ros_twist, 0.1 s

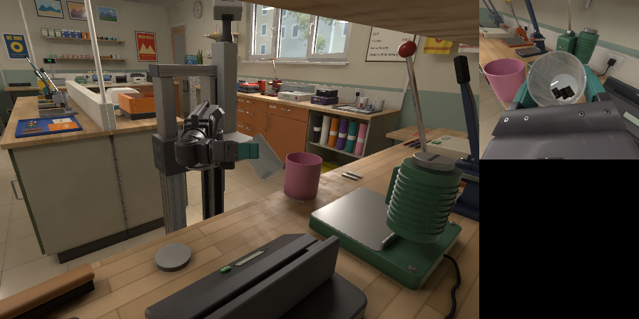R 542 -144 197, 71 70 8, 64 -69 33, 71. Camera 1009 -558 414, -74 57 -36, 61 79 2

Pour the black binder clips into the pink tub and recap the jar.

twist: {linear: {x: 0.025, y: 0.192, z: 0.034}, angular: {x: -0.28, y: -0.60, z: 0.22}}
gripper: {position: 0.061}
